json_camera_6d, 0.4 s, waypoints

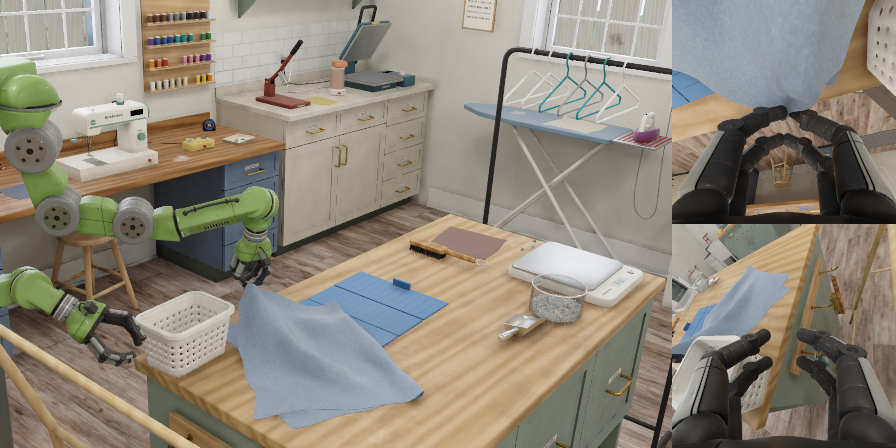R -444 270 1704, 82 54 20, -33 73 -59, 28, tips 19 -22 146, 18 22 147, -18 22 147, -18 -22 147. L -233 153 2078, -17 81 55, -87 14 -47, 0, tips 18 12 146, 18 -4 143, -18 -5 144, -18 5 144. Camera 1924, 5 -93 -36
{"right": {"position": [-0.444, 0.270, 1.704], "rotation": [0.466, -0.419, -0.779, -0.334, 0.732, -0.594], "gripper": 0.028, "thumb": [0.019, -0.022, 0.146], "index": [0.018, 0.022, 0.147], "middle": [-0.018, 0.022, 0.147], "ring": [-0.018, -0.022, 0.147]}, "left": {"position": [-0.233, 0.153, 2.078], "rotation": [0.462, 0.564, -0.685, -0.870, 0.139, -0.472], "gripper": 0.000, "thumb": [0.018, 0.012, 0.146], "index": [0.018, -0.004, 0.143], "middle": [-0.018, -0.005, 0.144], "ring": [-0.018, 0.005, 0.144]}}

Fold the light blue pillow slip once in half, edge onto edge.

{"right": {"position": [-0.444, 0.270, 1.704], "rotation": [0.466, -0.419, -0.779, -0.334, 0.732, -0.593], "gripper": 0.028, "thumb": [0.019, -0.022, 0.146], "index": [0.018, 0.022, 0.147], "middle": [-0.018, 0.022, 0.147], "ring": [-0.018, -0.022, 0.147]}, "left": {"position": [-0.238, 0.156, 2.068], "rotation": [0.470, 0.558, -0.684, -0.860, 0.115, -0.497], "gripper": 0.000, "thumb": [0.018, -0.002, 0.140], "index": [0.018, 0.011, 0.136], "middle": [-0.018, 0.011, 0.135], "ring": [-0.018, -0.011, 0.135]}}
